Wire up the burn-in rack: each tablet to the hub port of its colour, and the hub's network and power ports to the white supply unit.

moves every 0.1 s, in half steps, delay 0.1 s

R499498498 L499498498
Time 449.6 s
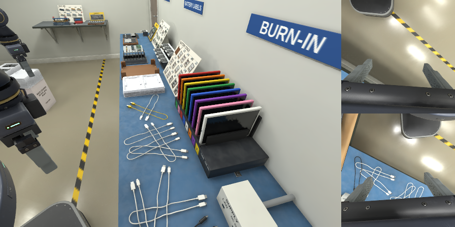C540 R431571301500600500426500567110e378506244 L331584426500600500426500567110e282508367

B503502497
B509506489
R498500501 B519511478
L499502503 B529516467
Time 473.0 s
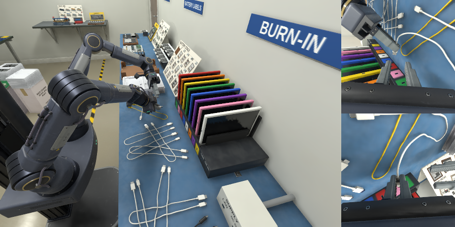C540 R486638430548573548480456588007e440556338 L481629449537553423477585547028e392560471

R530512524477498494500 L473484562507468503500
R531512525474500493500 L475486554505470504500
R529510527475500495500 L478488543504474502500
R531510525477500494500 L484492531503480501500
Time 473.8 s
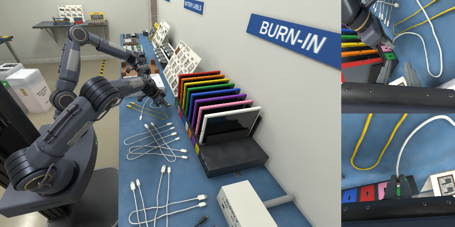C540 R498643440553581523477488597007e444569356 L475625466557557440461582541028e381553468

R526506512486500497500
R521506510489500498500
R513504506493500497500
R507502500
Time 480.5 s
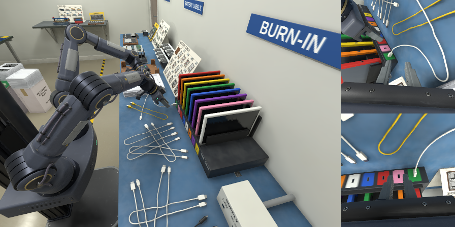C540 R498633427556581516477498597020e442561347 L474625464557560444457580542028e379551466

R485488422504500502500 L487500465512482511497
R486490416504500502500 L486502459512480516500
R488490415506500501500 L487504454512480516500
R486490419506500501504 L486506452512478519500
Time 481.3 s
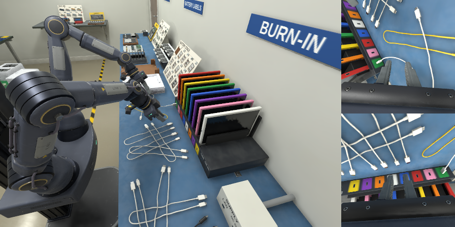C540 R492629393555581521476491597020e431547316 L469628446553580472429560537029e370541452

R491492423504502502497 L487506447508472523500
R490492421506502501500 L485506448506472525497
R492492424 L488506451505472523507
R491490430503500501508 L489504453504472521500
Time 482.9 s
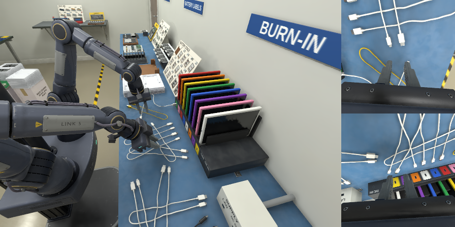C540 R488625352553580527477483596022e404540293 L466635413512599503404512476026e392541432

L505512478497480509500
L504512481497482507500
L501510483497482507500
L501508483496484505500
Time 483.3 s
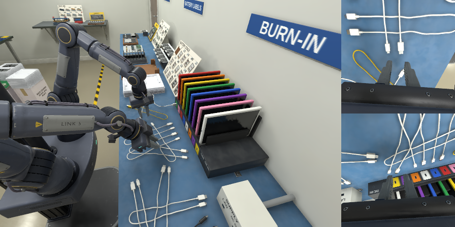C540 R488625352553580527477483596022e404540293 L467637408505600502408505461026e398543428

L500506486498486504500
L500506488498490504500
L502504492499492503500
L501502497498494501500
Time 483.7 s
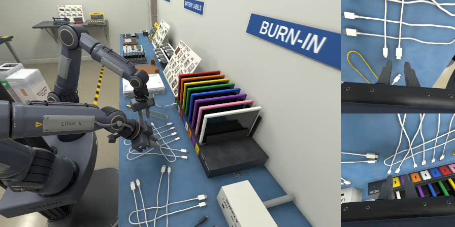C540 R488625352553580527477483596022e404540293 L468639405501600500412501452026e401544426

hold
hold
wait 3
R498498501 L499498503
hold
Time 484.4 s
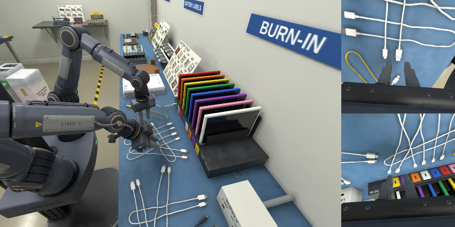C540 R488625352553580527477483596022e404540293 L468640404500600500414500449026e402544425

R497498502
hold
R498498501
L497502499
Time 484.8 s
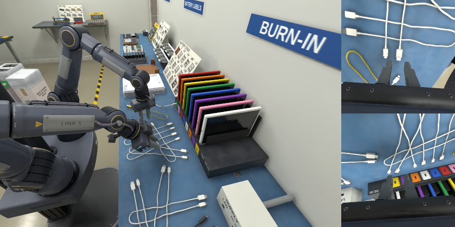C540 R488625352553580527477483596022e404540293 L468639405500600500414500449026e402544426

L496516500
L496530500
L497538502
L498536501
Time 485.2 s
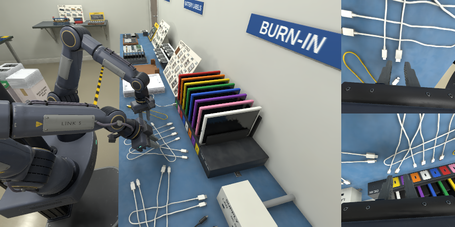C540 R488625353553580527477483596022e404540293 L468644405500600500414500449026e404545425

L497528499
L497520499
L498512501
L497506502
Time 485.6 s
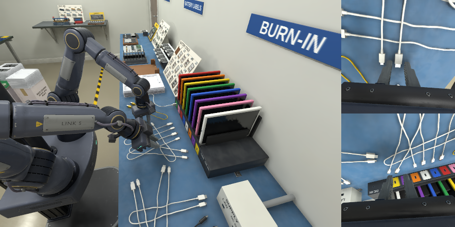C540 R488625353553580527477483596022e404540293 L468650405500600500414500449026e406546424

hold
hold
L497500499501500502497
hold
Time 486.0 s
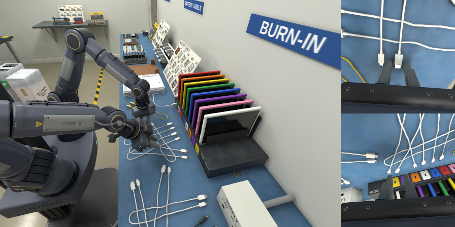C540 R488625353553580527477483596022e404540293 L468651405500600500414500449026e406547424

hold
L500498500499500498497
hold
L498498501500500500497
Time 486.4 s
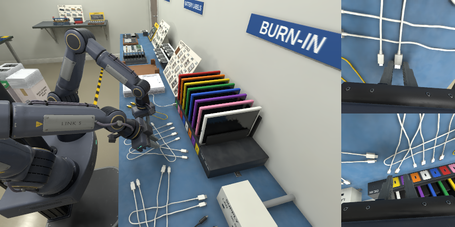C540 R488625353553580527477483596022e404540293 L468651405500600500414500449019e406547424

hold
L498498501500500500497
hold
L498498501500500500497
hold
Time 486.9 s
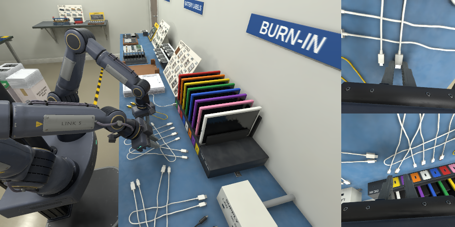C540 R488625353553580527477483596022e404540293 L468651405500600500414500449015e407547424

L497500499
hold
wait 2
L498494501500502500500
L498488501
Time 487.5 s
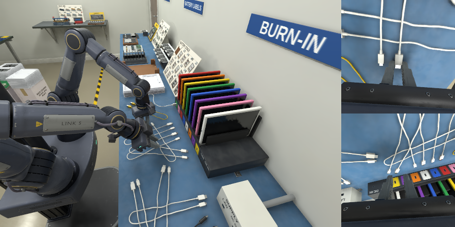C540 R488625353553580527477483596022e404540293 L468651405500600500414500450015e407547424

L498482501499504498500
L499478498499508498500
L498478501500508500500
L498482501502508499500
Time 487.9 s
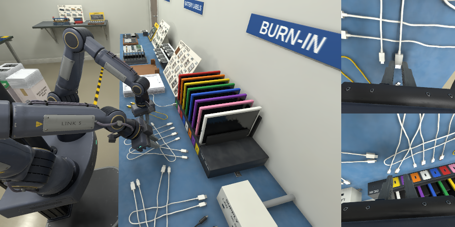C540 R488625353553580527477483596022e404540293 L468647405500600499412500453015e405546425

L498486501502510499500
L498490501502512499500
L501492502501514497500
L502492503500514496500
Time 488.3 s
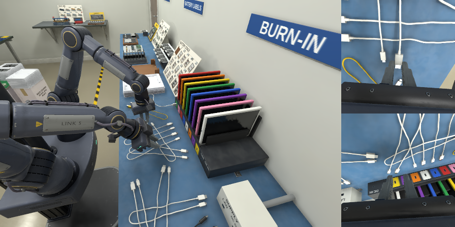C540 R488625352553580527477483596022e404540293 L468644405501600501408502462015e403545426

L502492503501516494500
L503492505503518493500
L503492505503522491500
L503492505502522489500
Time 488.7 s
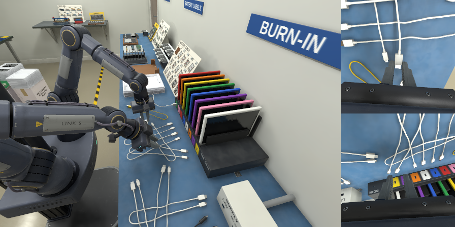C540 R488625352553580527477483596022e404540293 L469643406506600501404506472015e402544426

L506492506501524487500
L509492506503524486500
L507492507503526486500
L506492506500528486500
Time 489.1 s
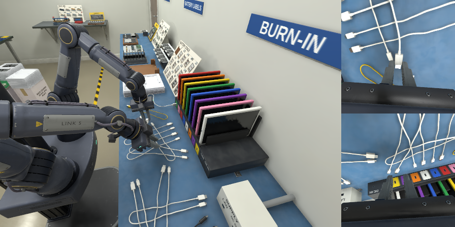C540 R488625353553580527477483596022e404540293 L471642407515599502402515490015e399543429

L507492507499528484500
L510492508498528482500
L510494508498530482500
R497500502 L510494508498530482500
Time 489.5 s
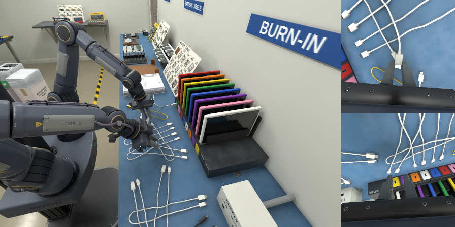C540 R488625353553580527477483596022e404540293 L473640408527596496404527511015e395542433

R496500505501500502500 L509494511497530481500
R496500512 L509494511495532482500
R494500520503500501500 L511494510494532483500
R494500528504500500500 L511494510491532482500
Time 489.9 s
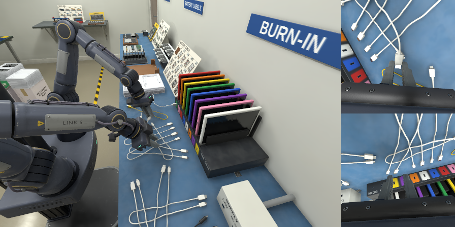C540 R487625354552581528477482596022e404541293 L475639410538592486414540532015e392542439

R493502533506500501500 L511494510491530482500
R493504540507500503500 L510494508491532482500
R493504548508500502500 L510496508489532483500
R491504553508500502500e531506508 L510498508488532484500
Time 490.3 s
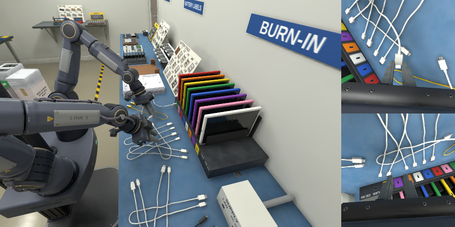C540 R486626364551580532478477595022e409541295 L478638412545584468432555549015e390546452

R491504556510500501500 L513498509488532484500
R492506558510500501500 L511496510486530485500
R489506564510498501500 L510496508487530487500e507552569
R490508566509498503500 L510496508485530488500
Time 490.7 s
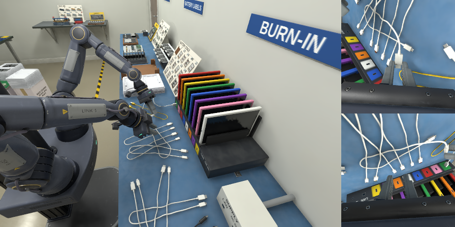C540 R485628375551578537478471593022e414542297 L481638414544576452448565555015e391552462

R492508565511500502500 L512496507485528488500
R492506565511500502500 L510496508486526490500
R489504564511500502500 L509496506486526490500
R488504562510500501500 L509496506486524493500
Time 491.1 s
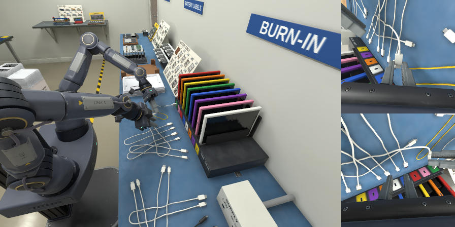C540 R483629389549576543478463590022e421543304 L483637416539567437465574557015e393564475

R490504561510500501500 L508498505486522493500
R489504557509500503500 L507496503487520494500
R489504553509500503500 L507496503488518496500
R489504550508500502500e519508533 L505496504491518497500
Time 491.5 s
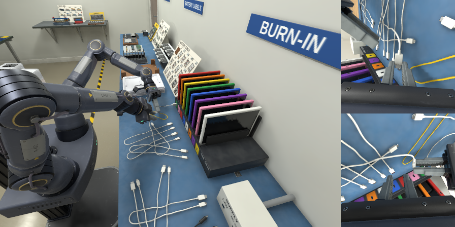C540 R481631402547574548479457588022e426544313 L485637417530558424478581554015e396575482

R492504543507500500500 L505498504491516497500
R493504538507500500500 L504498502491512497500
R494502532506500501500 L503498501493510497500
R495500525506500501500 L500498500496508498500
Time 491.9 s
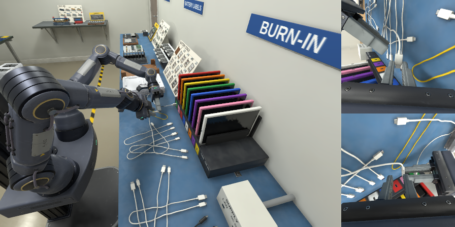C540 R480632412547572552480452585022e429546321 L487637418523551417487586550015e400583485

R498498516 L500498500497506499500
R499498510 L500498500497504499500
L499498498
R497500499
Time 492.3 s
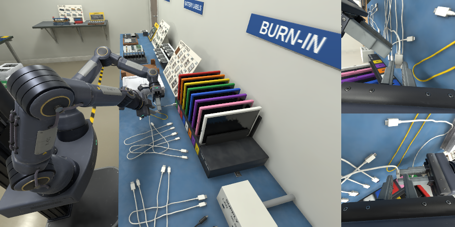C540 R480632415546571553480451585022e430546323 L487637419520550416489587548015e401585485

hold
hold
hold
hold
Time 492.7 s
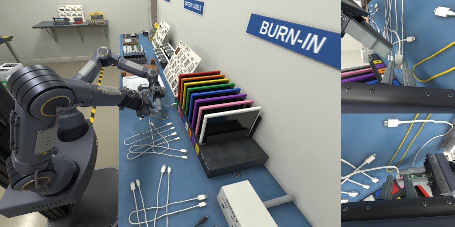C540 R480632415546571553480451585022e430546323 L487637418520550416488587548015e401585485

hold
R500498496 L500498496
hold
hold
hold
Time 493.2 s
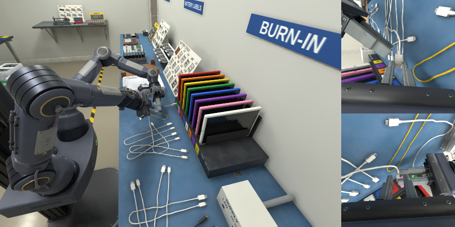C540 R480632415546571553480451585022e430546323 L487636418520550416488587548015e402585485

hold
hold
R500502500503500501500
R501504502
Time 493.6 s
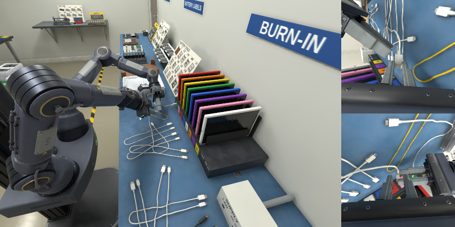C540 R480632415546571553480450584022e430546323 L487636418520550416488587548015e402585485

R502508503
R504510507502498499500
R507512507
R507514507
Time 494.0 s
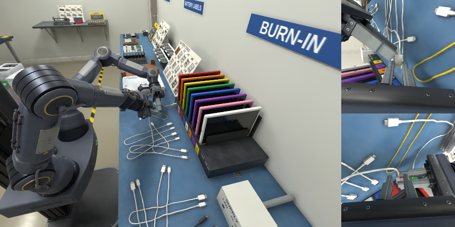C540 R481634416546570554479449584022e431547324 L487636418520550416488587548015e402585485

R507514507503500501500
R507510507
R505508504
R501504502
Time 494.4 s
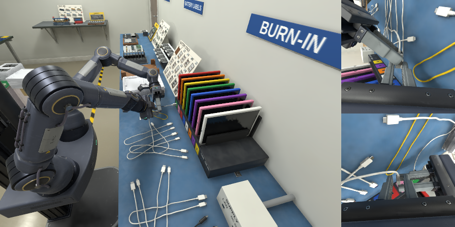C540 R483637418546570555479448583022e433548327 L487636418520550416488587548015e402585485

R500500500
hold
R499500498500500500493
hold
hold
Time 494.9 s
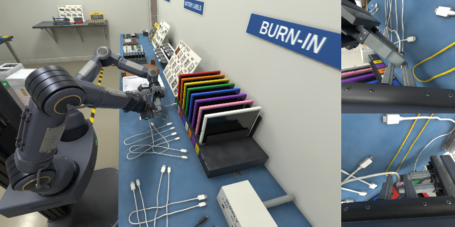C540 R483638418546570555479448583022e433549328 L487636418520550416488587548015e402585485

R499498498500500500494
hold
R498498497500500500497
hold
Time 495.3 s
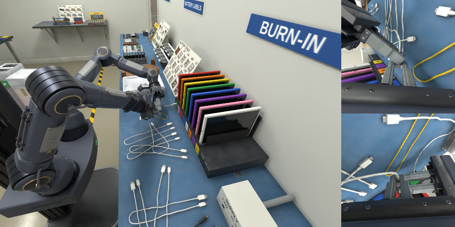C540 R483638419545570555479448583008e434549328 L487636418520550416488587548015e402585485

hold
R499498498
hold
hold
L497498499500500500512
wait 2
L499498498
